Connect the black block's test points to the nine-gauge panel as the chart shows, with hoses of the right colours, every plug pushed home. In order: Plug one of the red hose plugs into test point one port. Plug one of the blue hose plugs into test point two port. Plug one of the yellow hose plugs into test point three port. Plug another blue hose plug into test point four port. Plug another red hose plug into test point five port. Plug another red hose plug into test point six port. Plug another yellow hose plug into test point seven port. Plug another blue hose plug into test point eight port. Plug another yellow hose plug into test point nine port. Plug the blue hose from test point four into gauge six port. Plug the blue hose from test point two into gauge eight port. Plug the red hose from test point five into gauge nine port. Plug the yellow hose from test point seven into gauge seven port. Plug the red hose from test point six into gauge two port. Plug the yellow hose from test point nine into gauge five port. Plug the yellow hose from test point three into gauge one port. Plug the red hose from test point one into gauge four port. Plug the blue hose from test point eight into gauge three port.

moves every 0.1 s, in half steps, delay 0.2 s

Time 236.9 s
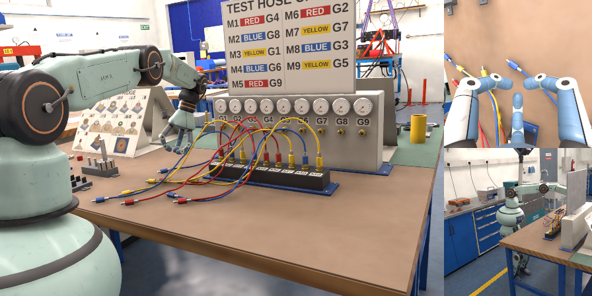C515 R452580552463591481581541541020t500482632i516509632m484509632e447504484

hold
R487518494
R473534487
R466540487
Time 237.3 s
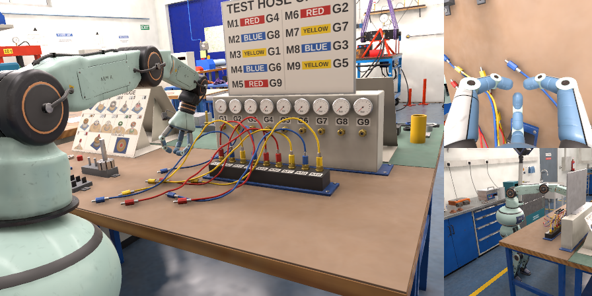C515 R451582552463591482582541540020t500482632i516509632m484509632e447502483

R470538488
R481532493
R491528496
R496528498
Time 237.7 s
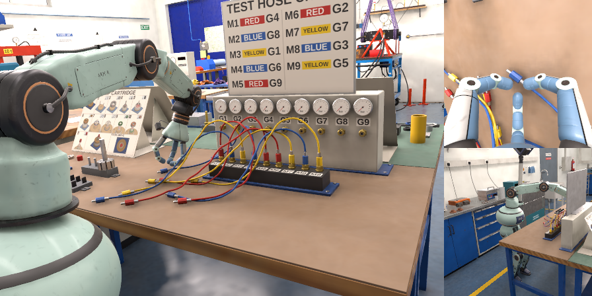C515 R445590549463591482582541541020t500482632i516509632m484509632e445499484

R498526499
R500516500
R500512500
Rt500500502
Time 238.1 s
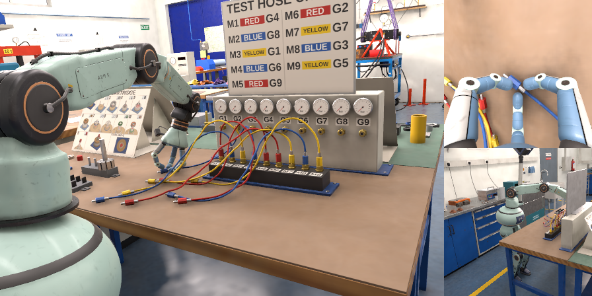C515 R444593549463591482582541541021t500482631i516509632m484509632e445502484

Rt500500503
Rt500503502i496498500m504498500
hold
Ri496498500m504498500
Ri496497500m504498500
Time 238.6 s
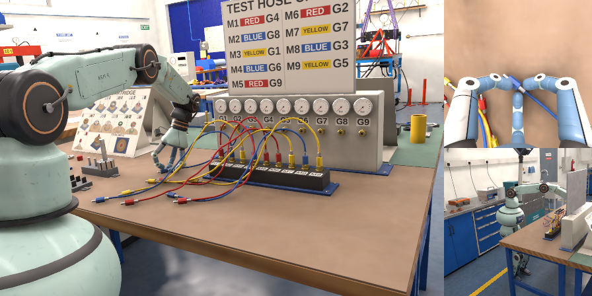C515 R444593549463591482581541541017t500482631i513508633m486508632e445502484

Ri496497500m504498500
Ri496497500m504498500
Rt500498501i499500499m501500500
Rt500501500i496498497m504498497
Rt500504498i492496494m507497494
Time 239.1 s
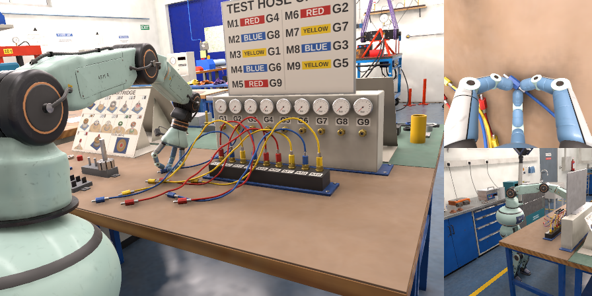C515 R444593549463591482581541541012t500482632i511506634m489506633e445502484

Rt500506498i490495493m509495493
R500508500
R500496500
R498484499
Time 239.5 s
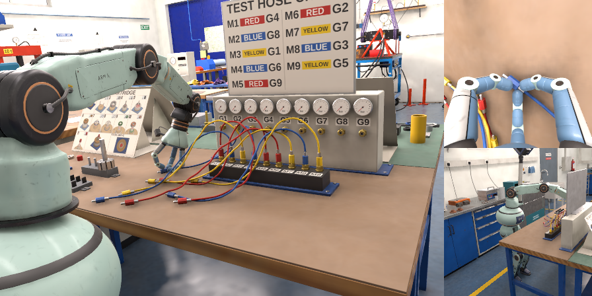C515 R444594549463591482582541541011t500484629i511505633m489505632e445502484

R498470499
R500462500m509498494
R502456501
R502460501
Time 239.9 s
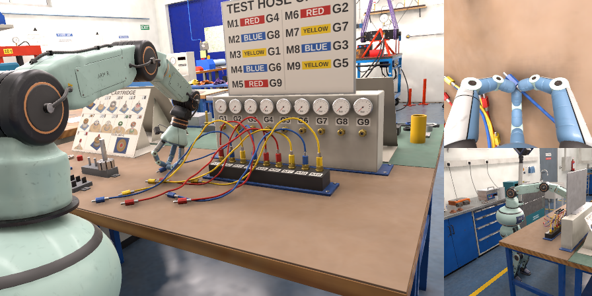C515 R444589549463591482582541541007t500486629i510503632m490503632e444497484

R502474501
hold
R500498500
hold
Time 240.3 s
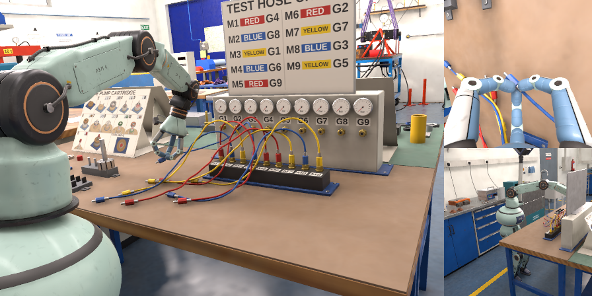C515 R444583549463591482582541541007t500486629i510503632m490503632e444494483

R500494500
R501468498500504500500
R504438495501512503500
R509420491500522504500
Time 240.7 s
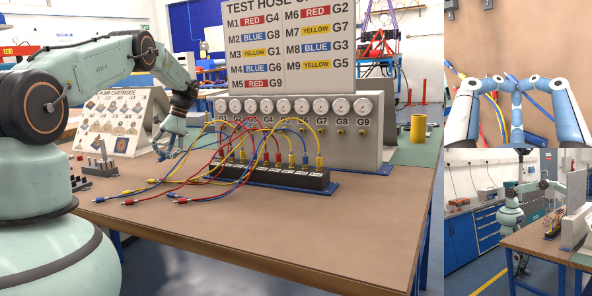C515 R444580549463591482582541540007t500486629i510503632m490503632e444492482

R516414485499530506500
R521418479499534506500
R524424472499536506500
R530430470499536506500i492498494
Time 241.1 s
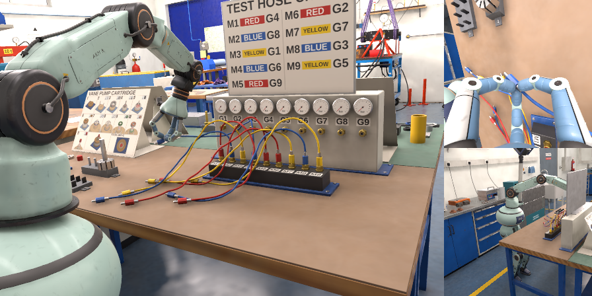C515 R447562546457590491587544522007t500486629i510503632m490503632e447475475

R535436468501534507500
R536446464501534507500
R536454461499536506500
R536460461499536506500
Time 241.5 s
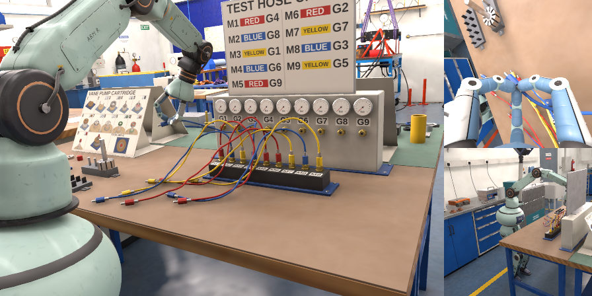C515 R454548540452587504588548499007t500486629i510503632m490503632e450460464

R538464460499534506500
R540468457499534506500
R543470456499534506500
R540474457499536506500
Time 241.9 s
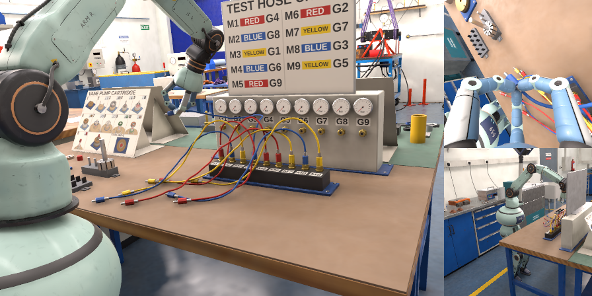C515 R462540531450585517582552476007t500486629i510503632m490503632e452449453

R538478460499536506500
R539480463501534507500
R543482465501534507500
R546486466499534506500
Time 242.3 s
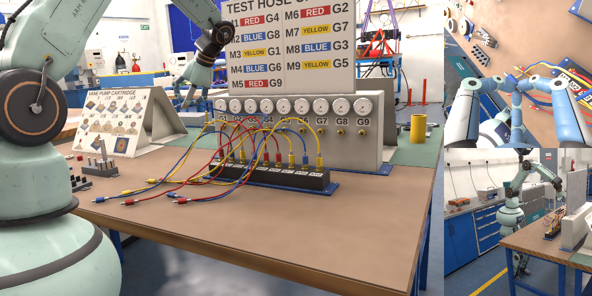C515 R471535523452582531569557456007t500486629i510503632m490503632e453442443

R548490467499534506500t500503500i490497494m510497494
R550492473500536504500
R554496474499536506500
R555500477499534506500m511496494
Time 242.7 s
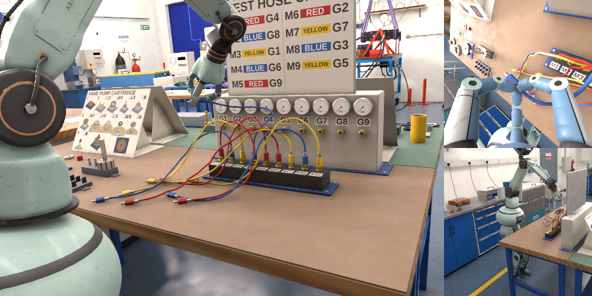C515 R482532516459580543552560439006t500487629i510503632m490503632e454438436

R557506478500534504500t500502500i489496493
R557510482500536504500
R556512484499536506500i488497493m511497493
R555514486501536507500t500501500
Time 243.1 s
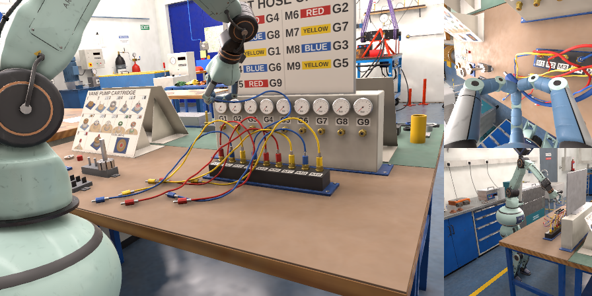C515 R494533512468578553532562428004t500490628i510501633m491502633e457438433

R556514488502536505500t500502500m512497493
R555518490500536504500i488497493
R556520493500534504500
R558524494499536506500i487497492
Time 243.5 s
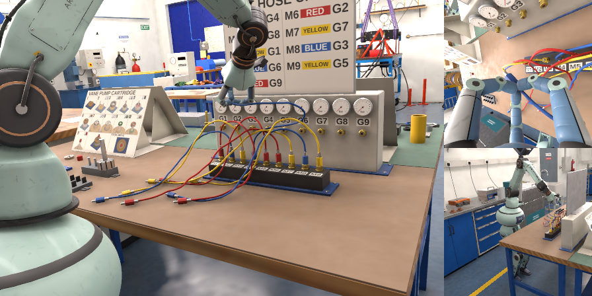C515 R507536509479577561508563423003t500490629i510501633m491501633e460439431

R559526496499536506500t500502500m513497492
R559526496500536504500
R561526497502536505500
R563526498502536505500t500502499i486497491
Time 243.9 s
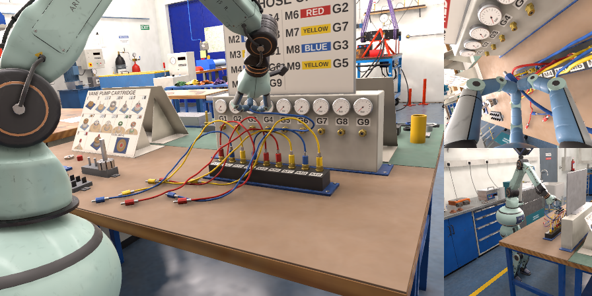C515 R520542508492576564484563424003t500491630i510501634m491501634e465442432

R567530498500536504500
R571532500500536504500
R572534502500536504500
R563536507500532504500t500503499i486496491
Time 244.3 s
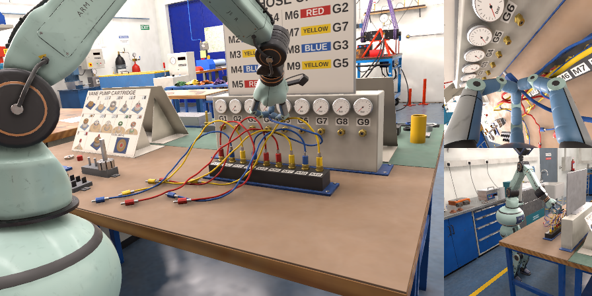C515 R535548508506576565462562431003t500491630i509501634m491501634e471448434

R551540513500526504500
R537542519501522503500m513496491
R526544525501520503500
R517542525m514496491
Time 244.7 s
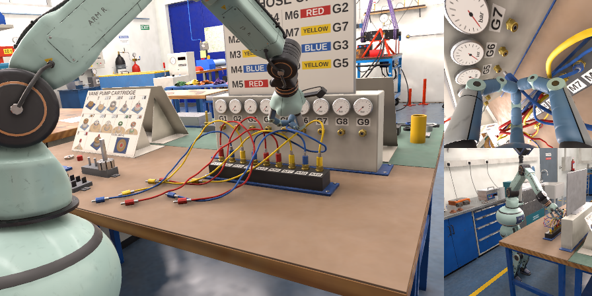C515 R547557510516576563446560441002t500491630i509501634m491501634e477456437

R511536525500504500500
R506522516501502498500
hold
hold
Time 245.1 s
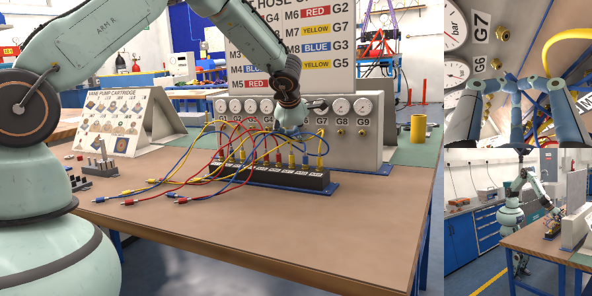C515 R550564515519576562442560444002t500491630i509501634m491501634e480462441

hold
hold
R506500507505500498500
R511498514510500493500
R510500511510500493500
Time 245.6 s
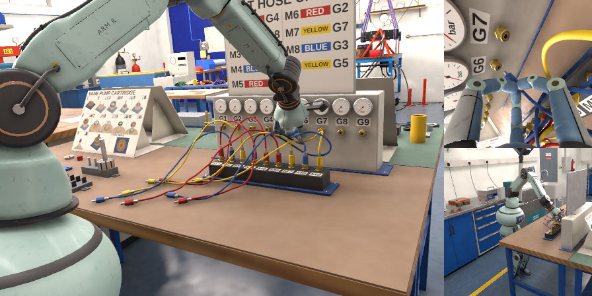C515 R550564515520576562443560445002t500491630i509501634m491501634e480462441

R505502509
R503504508503500499500
R500504509
R502502510
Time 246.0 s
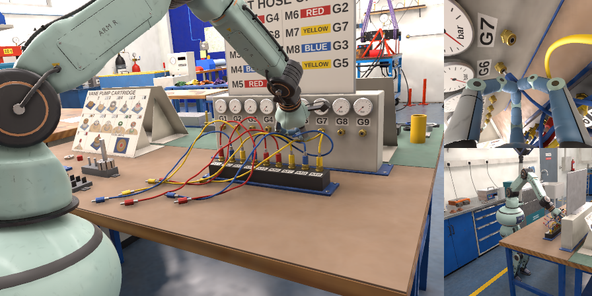C515 R551564518522572566445565448002t500491630i509501634m491501634e480463442

R507502510
R506502507
hold
hold
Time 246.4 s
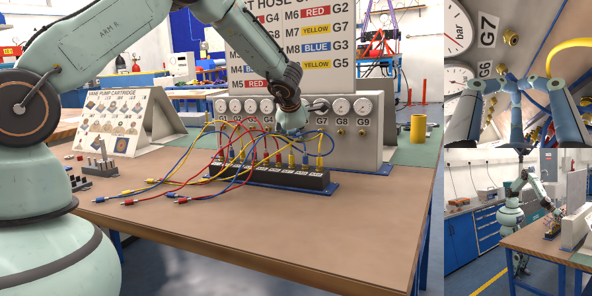C515 R552564519522572566445565448002t500491630i509501634m491502634e481464442

hold
R503500508
R508500512
R509500515
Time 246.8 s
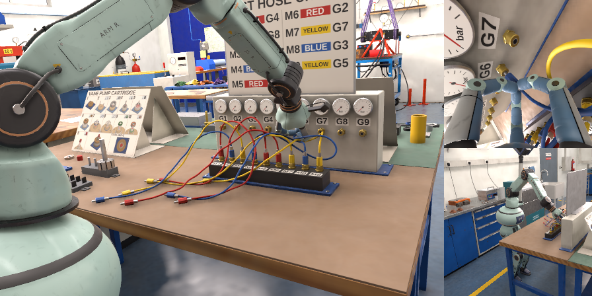C515 R552564519522572566445565448002t500491630i509501634m491502634e481465443

R510500516
R513502519
R512502521
Rt500502499
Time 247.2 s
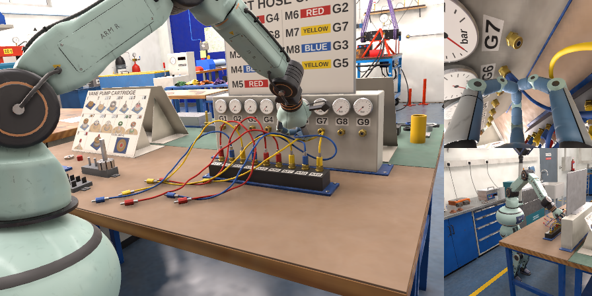C515 R553564521522572566445565448002t500492630i509502634m491502634e482466443

hold
R503504508
R498504499
R496502498
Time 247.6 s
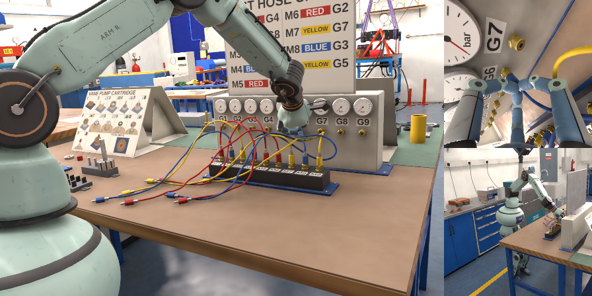C515 R554564521522572566445565448002t500493629i510504634m491504634e481466443

hold
hold
hold
Rt500500499i491498493m509498493
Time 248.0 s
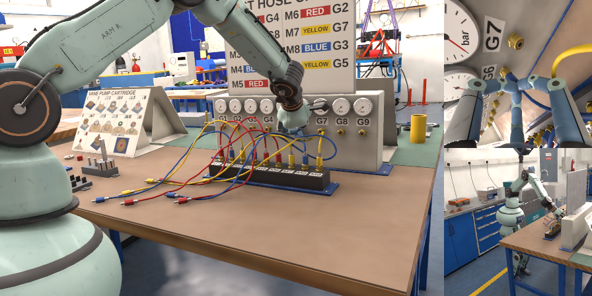C515 R553564521522572566445565448002t500492630i510502634m491502634e481465443

Rt500494502i500503497m500503497
Rt500491502i506507498m494507498
Rt500490503i507507499m493508499
Rt500492503i506507500m492507500
Ri504505500m496503501
Rt500500501i503504500m499500500
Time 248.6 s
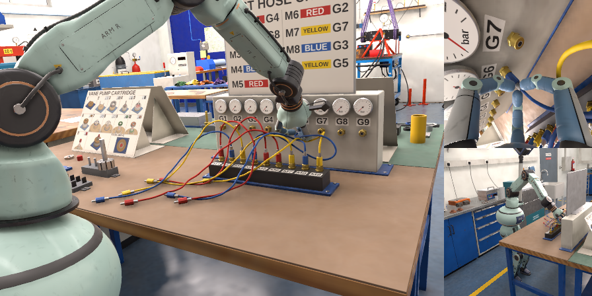C515 R553564521522572566445565448017t500483632i515507632m486508632e481465443

Rt500501499
Ri501501500m501499500
R501496498
R498478490i499500500
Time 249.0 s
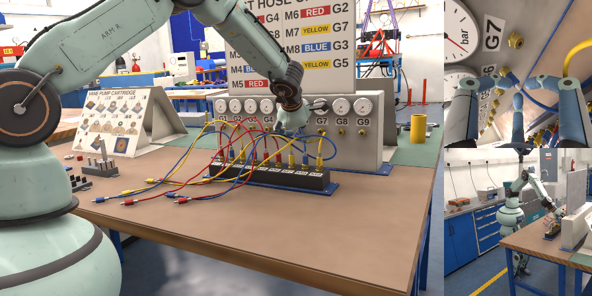C515 R553564521522572566445565448023t500481633i518511632m484509632e481466443

R490456480500498500500
R473436472501490498500i498499500
R454428470500480496500
R437436480498470495500i499498500
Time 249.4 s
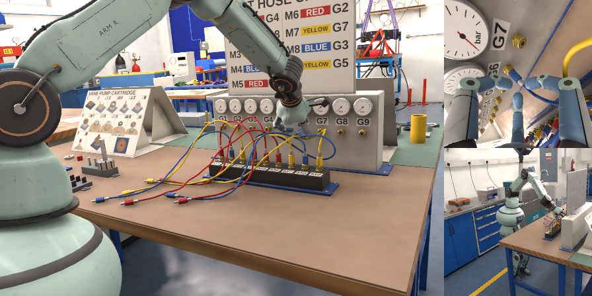C515 R552558518522572566446565447022t500481632i517511632m484509632e478458440

R425450492498464495500
R421464499496464494500
R423472500497464492500
R428474498499462493500
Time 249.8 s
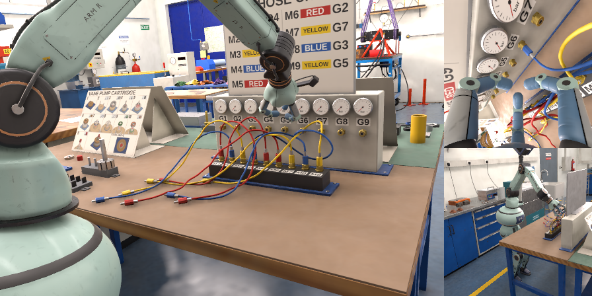C515 R537545515510571569462567437021t500481632i516509632m484509632e470447435

R433474498498462495500
R435478497498464495500
R435482497498464495500
R434488494496464494500
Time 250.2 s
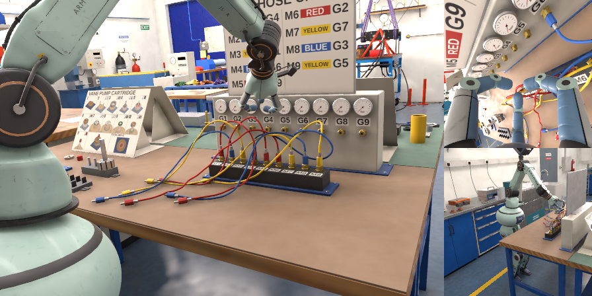C515 R522539514496572569484568428021t500481632i516509632m484509632e464442433

R434488494497462492500
R434492494499464493500
R436496495498464495500
R437502493498464495500
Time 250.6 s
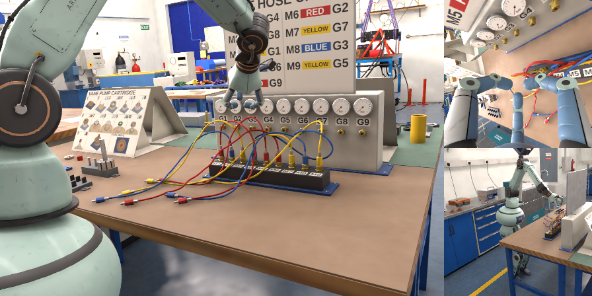C515 R507536513482574565508567426021t500481632i516509632m484509632e459439432

R439504494498464495500
R439508494496464494500
R440514492497464492500
R442514491499464493500
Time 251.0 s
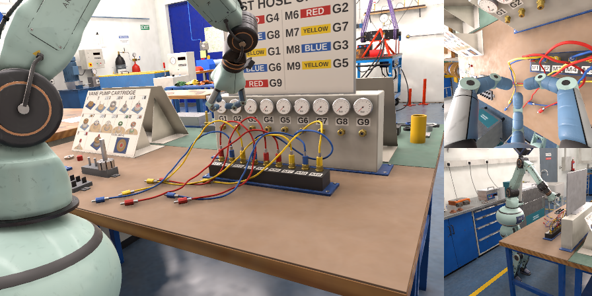C515 R493537511469576557531565430021t500481632i516509632m484509632e456437433

R442514491498466495500
R442518491498466495500
R444522492497464492500
R446526493497464492500
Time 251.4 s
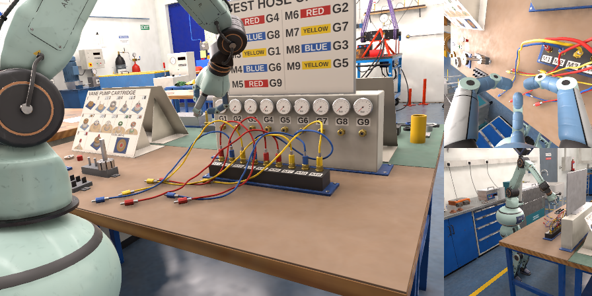C515 R479540509460579547551561440021t500481632i516509632m484509632e453437434

R444528492498464495500
R445528490498466495500
R445528490497466492500
R445528490497464492500
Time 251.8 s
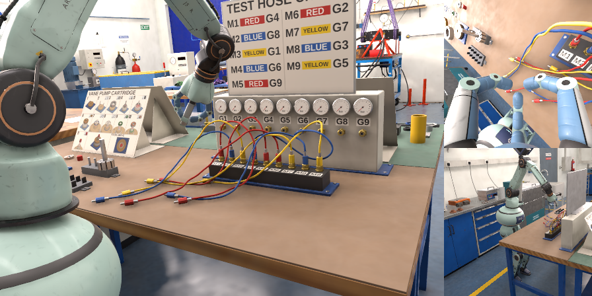C515 R467546507453582534569557456021t500481632i516509632m484509632e451437438

R442528491498464495500
R441528490498464495500
R439528489499464493500
R437530488497466492500
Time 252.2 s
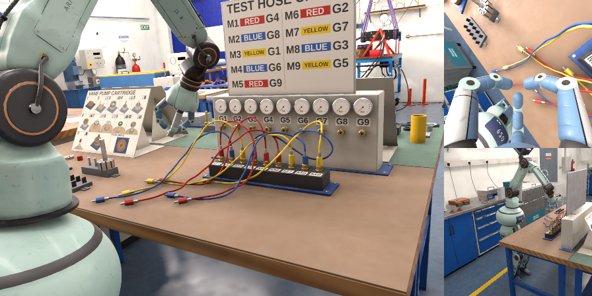C515 R455552504451585520581553475021t500481632i516509632m484509632e448438442

R434530489497466492500
R433530489499466493500
R430532485499466493500
R428538484497464492500
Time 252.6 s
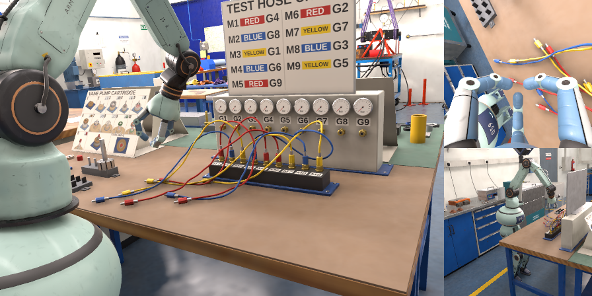C515 R441559502453588506588547497021t500481632i516509632m484509632e443439446

R428544484496464494500
R430554485498468495500
R436562486500472496500
R449558485500482496500
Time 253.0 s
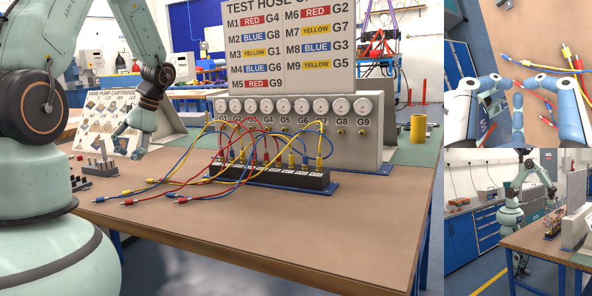C515 R425568498458590492588543520021t500481632i516509632m484509632e437442453

R462550487499492497500
R479528493500498500500
hold
hold
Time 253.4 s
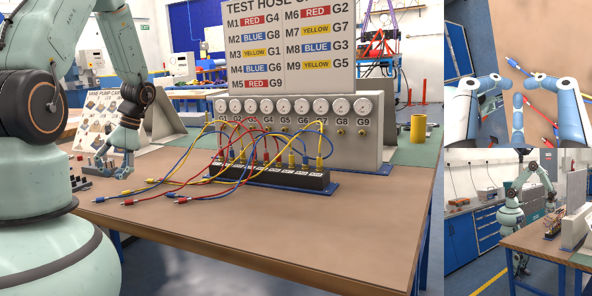C515 R415580495462591486586541530021t500481632i516509632m484509632e433447460

R502500501
hold
R492510498
R478524496500504500500
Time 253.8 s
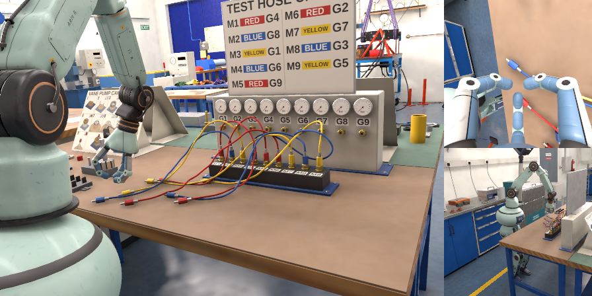C515 R415580495461591487586541530021t500481632i516509632m484509632e433447460

R469536495500506500500
R470540493500506500500
R477536494500506500500
R486530496
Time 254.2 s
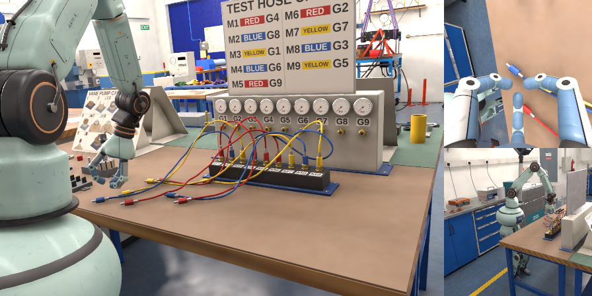C515 R410586494461591487587541527021t500481632i516509632m484509632e431451464

R494528499
R497528501
R499520502
R500510500t500500501
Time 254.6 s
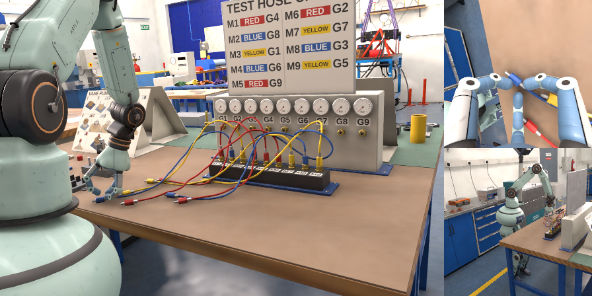C515 R407593493461591488588541525021t500481632i516509632m484509632e431456468

Rt500501502
Rt500501503
hold
Rt500503502i496498500m504498500
hold
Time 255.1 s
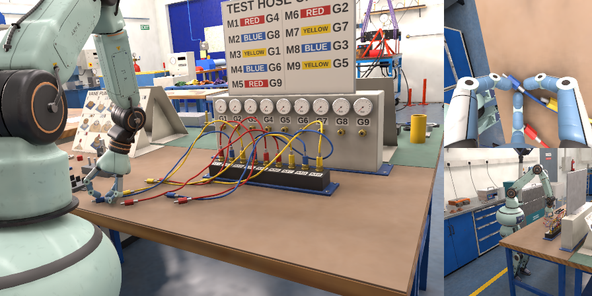C515 R407594493460591488587541525021t500481630i516509632m484509632e431456468

Rm504498500
Ri496498500m504498500
Rt500502502i496498500m504498500
Rt500498502i496498500m504497500
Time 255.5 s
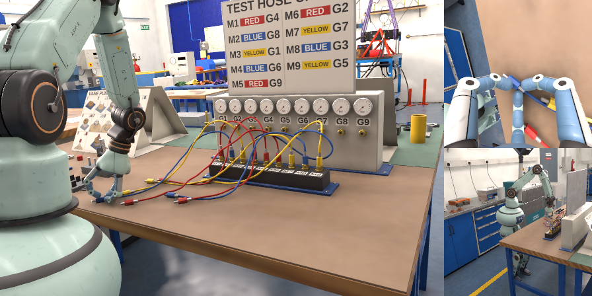C515 R407594493460591488587541525014t500482631i512507632m489507632e431456468

Ri500500501m502499500
Rt500501501i497498498m503498498
Rt500504500i494497495m506497495
Rt500506499i491496493m509496493
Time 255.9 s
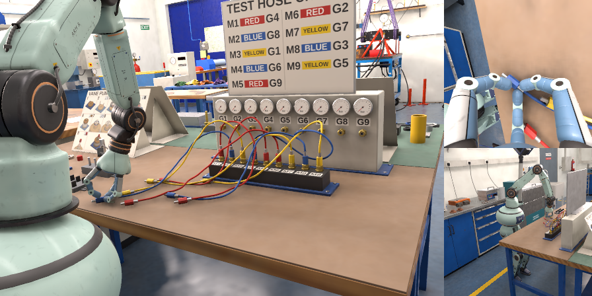C515 R407594493460591488587541525012t500480630i511505632m490505633e431456468

hold
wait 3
R500500500
R500488500
R499476502
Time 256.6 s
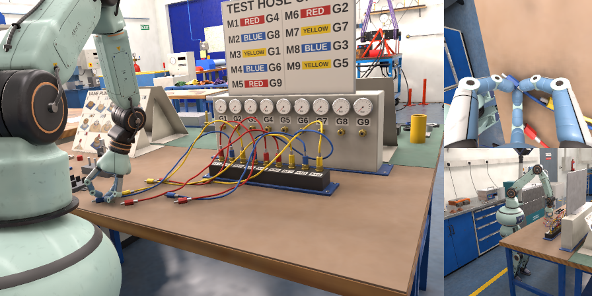C515 R407594493461591488588541525009t500485628i510505632m490504632e431456468

R498464499
R498458499
R500458500
R501468503500500500500
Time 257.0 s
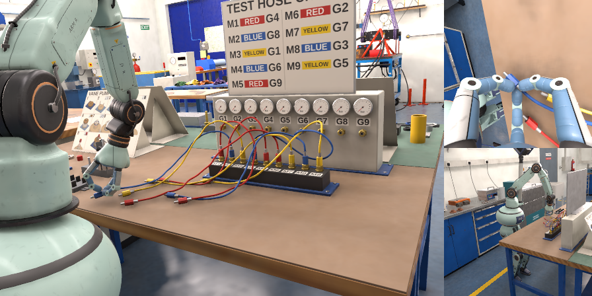C515 R407587493461591489588541525008t500485629i510504632m490504632e430451464

hold
R500498500t500503500i490496494m510496494
hold
hold
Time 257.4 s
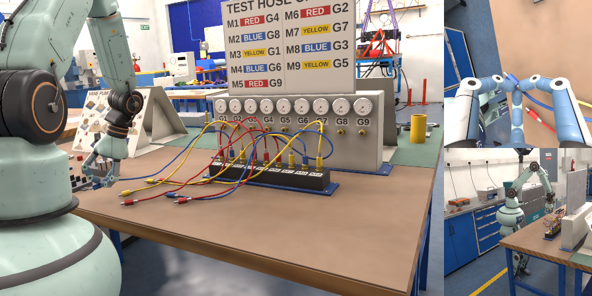C515 R407583494461591489588541525007t500486629i510504632m491504632e430448461

Rt500503499i489496493m511496492
hold
hold
Rt500502500m512496492
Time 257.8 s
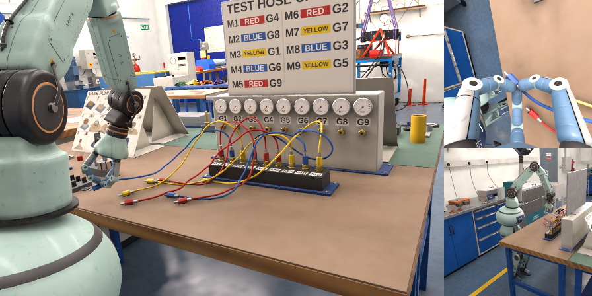C515 R407583493461591489588541525006t500488629i510503633m491503633e430448461

Ri488497493
Rt500501501m512497493
R501488498500502500500
R503458497500506500500t500501500i488497492m513496492
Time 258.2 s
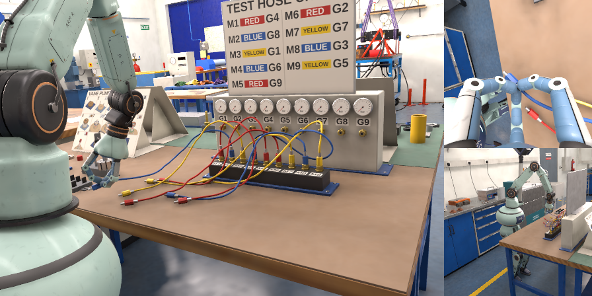C515 R407583494461591489588541525004t500490629i510502633m491502633e430448461

R510430498501510503500t500502500
R521414498501518503500i487497492
R533408500500526504500i487497492
R547410502500530504500
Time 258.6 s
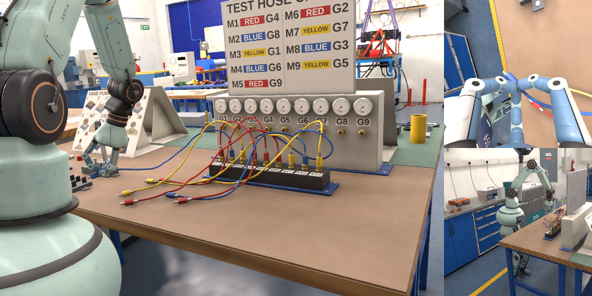C515 R409569493459591493589542518003t500490629i510502633m491501634e430439451

R563416503500532504500m514496491
R574428506501534507500
R584442508501536507500t500502499
R591454509500536504500i486496491
